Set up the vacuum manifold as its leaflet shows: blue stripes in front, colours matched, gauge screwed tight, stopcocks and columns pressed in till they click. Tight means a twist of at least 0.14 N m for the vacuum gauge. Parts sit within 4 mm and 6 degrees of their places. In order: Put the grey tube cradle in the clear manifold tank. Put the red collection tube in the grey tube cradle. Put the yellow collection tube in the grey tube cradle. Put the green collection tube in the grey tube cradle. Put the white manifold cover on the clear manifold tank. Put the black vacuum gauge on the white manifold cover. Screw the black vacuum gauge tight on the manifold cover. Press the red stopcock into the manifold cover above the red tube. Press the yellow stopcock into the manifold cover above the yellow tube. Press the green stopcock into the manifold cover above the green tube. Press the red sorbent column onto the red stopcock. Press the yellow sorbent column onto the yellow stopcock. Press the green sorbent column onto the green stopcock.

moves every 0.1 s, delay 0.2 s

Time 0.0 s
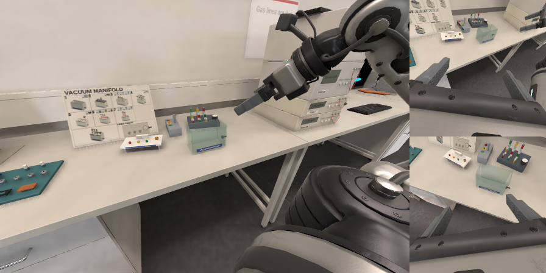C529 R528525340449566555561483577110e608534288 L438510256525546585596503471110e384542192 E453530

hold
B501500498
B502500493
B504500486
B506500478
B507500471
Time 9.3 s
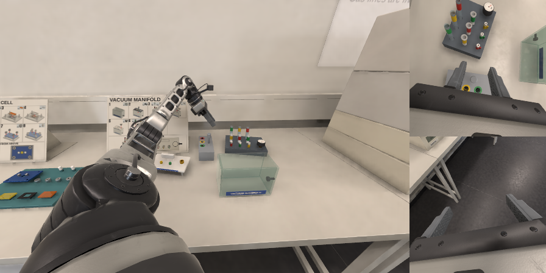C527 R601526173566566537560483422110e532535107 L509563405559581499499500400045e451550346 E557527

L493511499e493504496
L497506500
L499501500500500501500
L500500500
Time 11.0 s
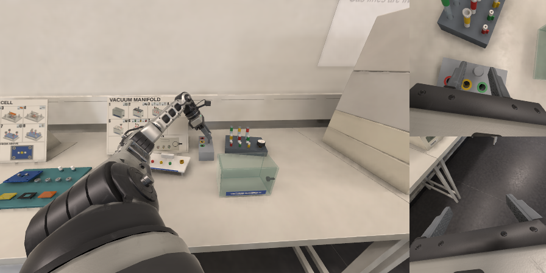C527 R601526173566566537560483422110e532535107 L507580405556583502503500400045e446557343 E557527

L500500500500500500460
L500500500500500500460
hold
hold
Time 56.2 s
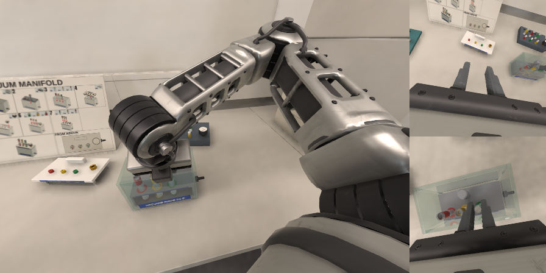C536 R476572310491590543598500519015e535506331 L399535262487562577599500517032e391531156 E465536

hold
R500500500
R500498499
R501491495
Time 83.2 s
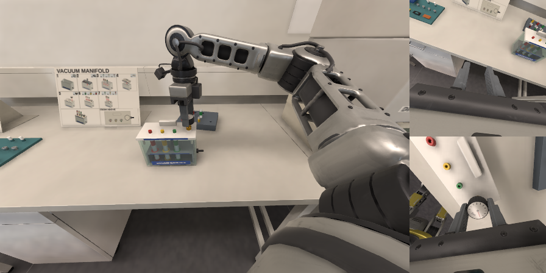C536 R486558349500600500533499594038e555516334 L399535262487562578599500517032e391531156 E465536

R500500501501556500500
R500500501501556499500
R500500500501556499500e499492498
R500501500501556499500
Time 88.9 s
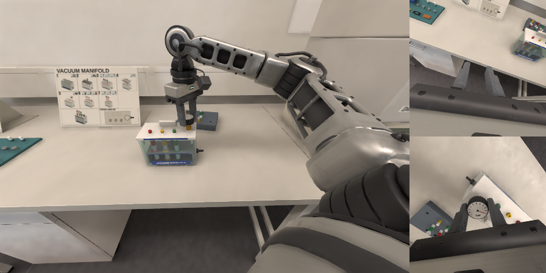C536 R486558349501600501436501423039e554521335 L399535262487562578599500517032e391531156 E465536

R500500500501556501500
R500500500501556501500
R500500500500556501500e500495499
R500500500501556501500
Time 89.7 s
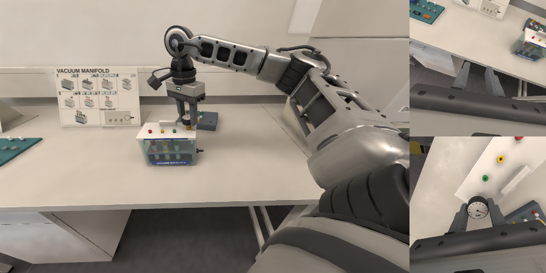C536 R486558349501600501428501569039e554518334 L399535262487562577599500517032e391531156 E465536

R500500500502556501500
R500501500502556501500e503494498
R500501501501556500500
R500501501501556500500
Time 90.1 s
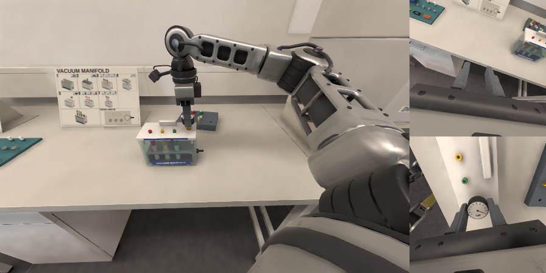C536 R486558349501600500503500600039e555517334 L399535262487562578599500517032e391531156 E465536

R500501501501556500500
R500500500501556500500
R500500500501556500500
R500500500501556499500e500493498
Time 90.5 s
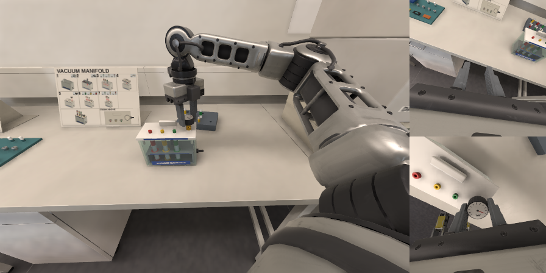C536 R486558349500600500576500565039e555515333 L399535262487562578599500517032e391531156 E465536

R500501500501556499500
R500500500501556499500
R500500500501556500500
R500500500501556500500
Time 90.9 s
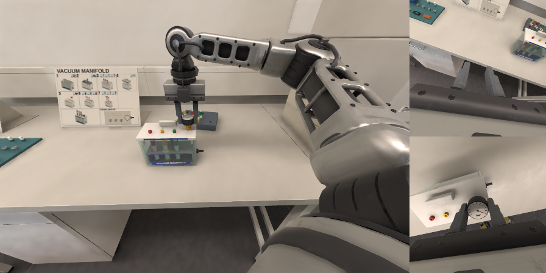C536 R486558349500600500599500488039e556513333 L399535262487562578599500517032e391531156 E465536

R500500500501556500500e501492497
R500500501501554500500
R500500501501537500500
R500500501500516500500
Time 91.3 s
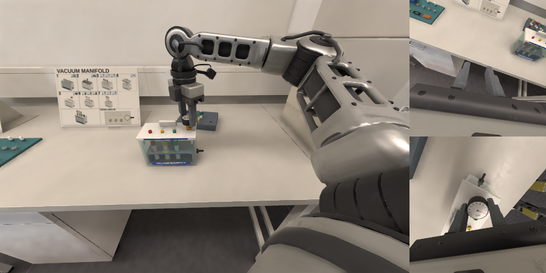C536 R486558349501600501558500418039e556511332 L399535262487562577599500517032e391531156 E465536

R500500500
hold
R500500500501500500514
R500500500501500500511
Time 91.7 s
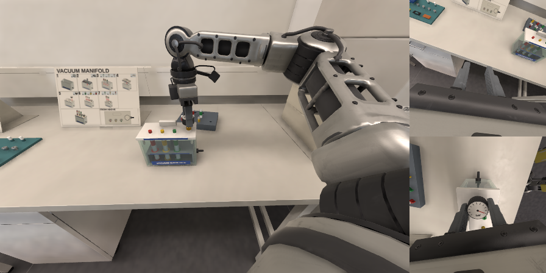C536 R486558349501600500527500404039e555510332 L399535262487562577599500517032e391531156 E465536

hold
hold
R500500500500498500500
R500500500500481500500
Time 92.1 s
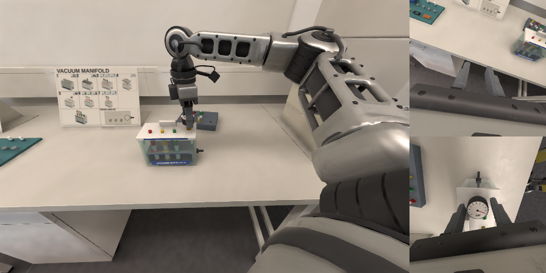C536 R486558349501600501527501404050e556510332 L399535262487562578599500517032e391531156 E465536

R500500500500459499500
R500500500499447499500
R500500500499445499500
R500501500500444500500e501503501
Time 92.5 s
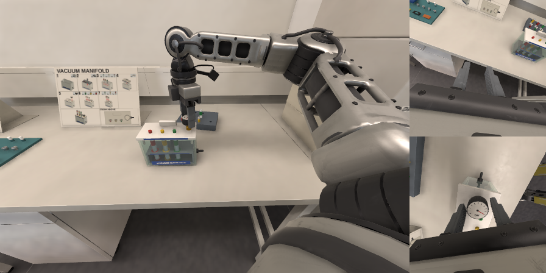C536 R486558349501600501554501416050e555511332 L399535262487562578599500517032e391531156 E465536

R500500500500444500500
R500500500500444499500
R500500500499444499500
R500500500499444499500
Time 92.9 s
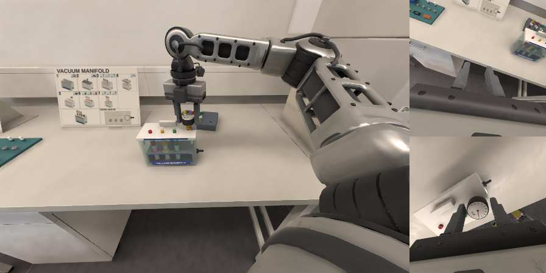C536 R486558349501600501599500483050e555513333 L399535262487562578599500517032e391531156 E465536

R500500500500444500500
R500500500500444500500e501502500
R500500500499444499500
R500500500499444499500
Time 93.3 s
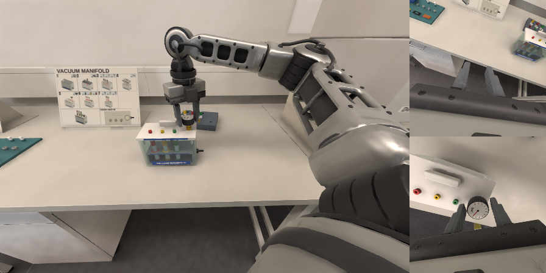C536 R486558349501600501579499562050e555515333 L399536262487562577599500517032e391531156 E465536

R500500500500444500500
R500500500500444500500
R500500500499444499500e501501500
R500500500499444499500
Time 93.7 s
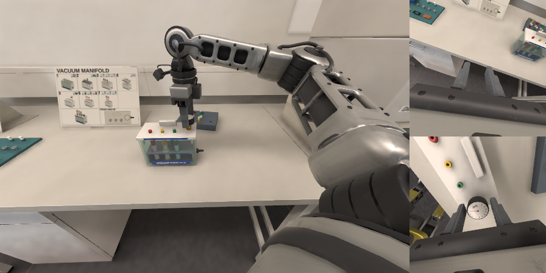C536 R486558349501600501507499600050e555517334 L399535262487562577599500517032e391531156 E465536

R500500500500444500500
R500501500500444500500
R500500500500445499500
R500500500499445499500
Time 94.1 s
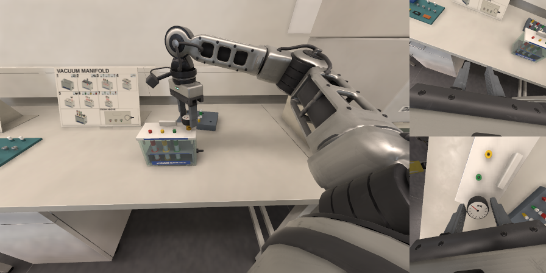C536 R486558349501600501431500572050e555518334 L399535262487562578599500517032e391531156 E465536

R500500500499444499500e499500500
R500500500500444499500
R500499500500444500500
R500500500499444499500
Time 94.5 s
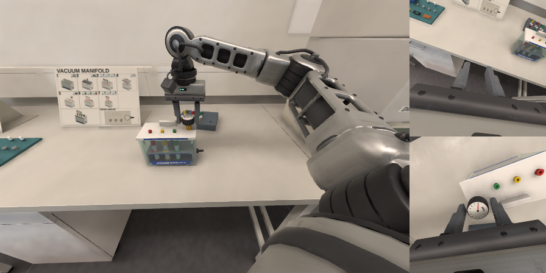C536 R486558349501600501400501498050e555519334 L399535262487562577599500517032e391531156 E465536

R500500500499446499500
R500500500500463500500
R500500500500484500500
hold
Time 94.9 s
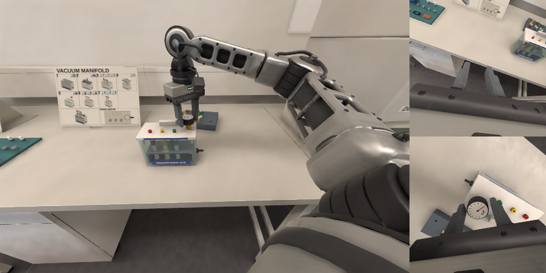C536 R486558349501600501433501425050e554521335 L399535262487562578599500517032e391531156 E465536

hold
R500500500500501500483
hold
hold
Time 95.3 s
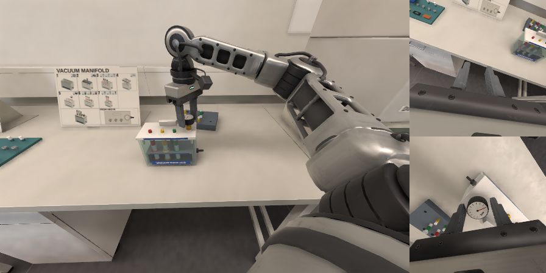C536 R486558349501600501445501417050e554521335 L399535262487562578599500517032e391531156 E465536

hold
R500500500500501500500
R500500500500518500493
R500500500501540500504e501495499
R500500500501551501500
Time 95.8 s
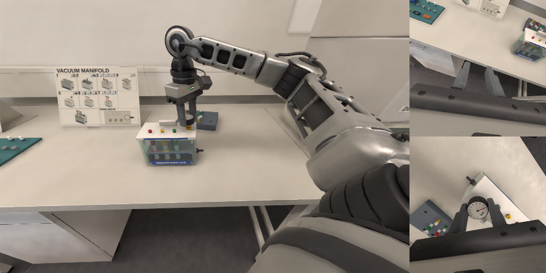C536 R486558349501600501444501417039e554521335 L399535262487562578599500517032e391531156 E465536

R500500500501553501500
R500500500500554501500
R500500500501554501500
R500500500501554501500e501494499
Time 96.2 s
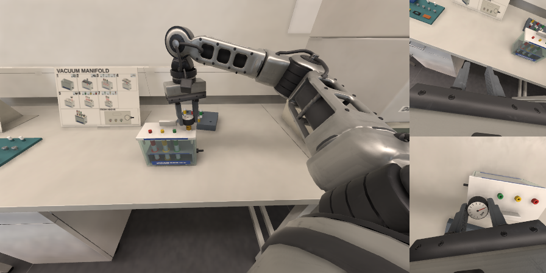C536 R486558349501600501405501470039e554520335 L399535262487562578599500517032e391531156 E465536

R500500501501554501500
R500500501501554501500
R500500501501555501500
R500500500501555501500
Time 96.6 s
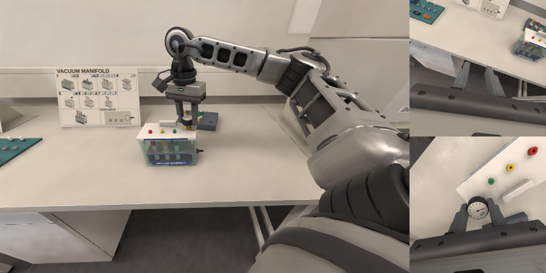C536 R486559349501600501412501548039e555519334 L399536262487562578599500517032e391531156 E465536

R500500500501554501500e502494498
R500500500501554501500
R500501500501554500500
R500501501501554500500
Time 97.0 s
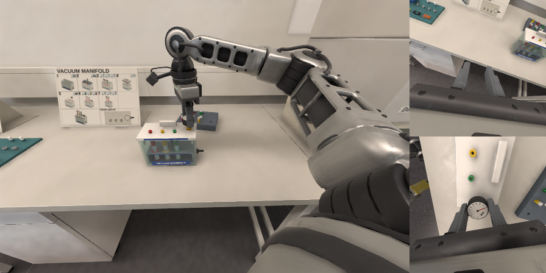C536 R486558349501600500474500597039e555517334 L399536262487562577599500517032e391531156 E465536

R500501501501554500500
R500501500502554500500
R500500500502554500500e501493498
R500501500501554500500
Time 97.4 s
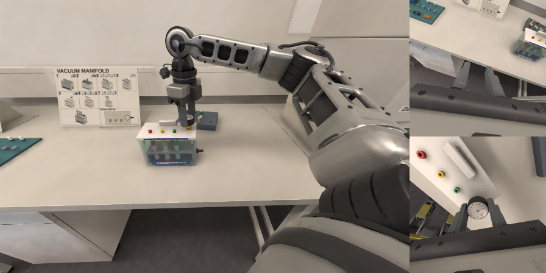C536 R486558349501600500552500586039e555516334 L399535262487562578599500517032e391531156 E465536

R500501500501554500500
R500501500501554499500
R500501500501554499500
R500500501501554500500e499493498
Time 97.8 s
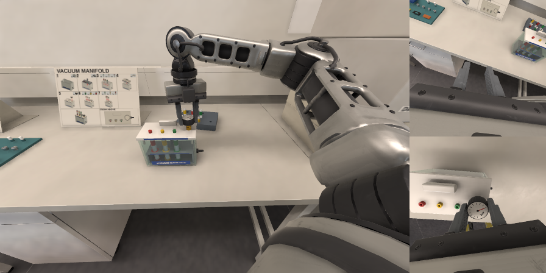C536 R486558349500600501598500522039e556514333 L399535262487562578599500517032e391531156 E465536

R500500501501554500500
R500500500501555500500
R500500500501553500500
R499500501501537500500
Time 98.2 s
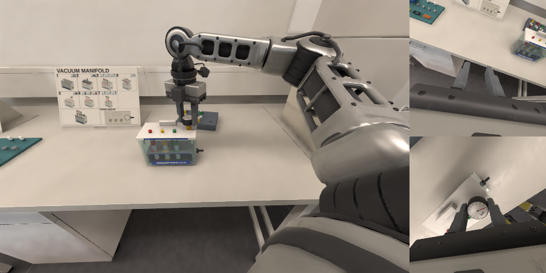C536 R486558349501600501584500446039e556512332 L399535262487562577599500517032e391531156 E465536

R499500501500517500500
hold
R500500501500502501500
hold
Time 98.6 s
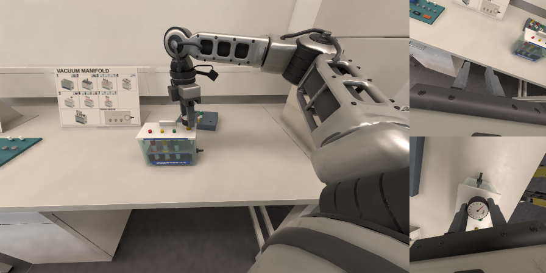C536 R486558349502600501546500411039e555511332 L399535262487562578599500517032e391531156 E465536

R500500501500501501517
hold
hold
hold
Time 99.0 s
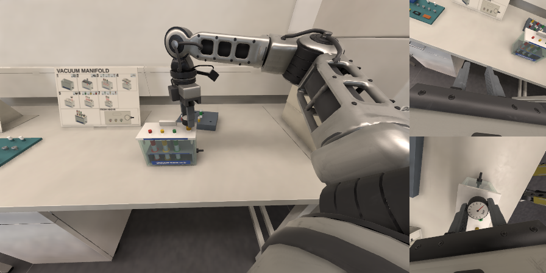C536 R486558349501600501545500411053e555511332 L399535262487562578599500517032e391531156 E465536

hold
R500491500
R499481500
R495478509501499499500
R491482522502497497500
